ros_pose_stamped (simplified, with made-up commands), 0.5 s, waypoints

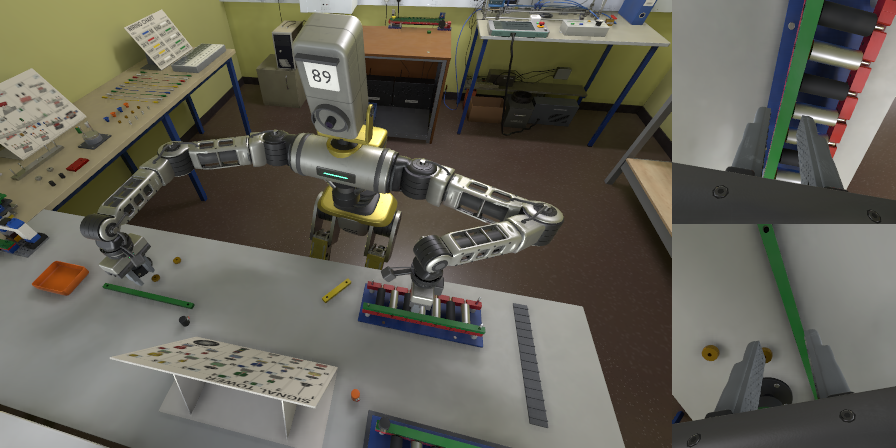R 505 -445 914, 0 0 -100, 100 6 0, 36. L 320 300 927, 0 0 -100, -99 -14 0, 24. Base. Camera 745 279 1665, -61 -28 -74, -37 93 -4
right_pose: {position: {x: 0.5047, y: -0.4454, z: 0.9135}, orientation: {x: -0.686, y: -0.727, z: 0.000, w: 0.003}}
right_gripper: {position: 0.0358}
left_pose: {position: {x: 0.3205, y: 0.2997, z: 0.9271}, orientation: {x: -0.755, y: 0.656, z: -0.003, w: 0.001}}
left_gripper: {position: 0.0244}
base: {forward: 0.0000, left: 0.0000, turn_left: 0.000}

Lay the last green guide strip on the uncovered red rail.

right_pose: {position: {x: 0.5230, y: -0.4881, z: 0.9119}, orientation: {x: -0.655, y: -0.756, z: 0.000, w: -0.002}}
left_pose: {position: {x: 0.3204, y: 0.2998, z: 0.9269}, orientation: {x: -0.755, y: 0.656, z: -0.002, w: 0.000}}
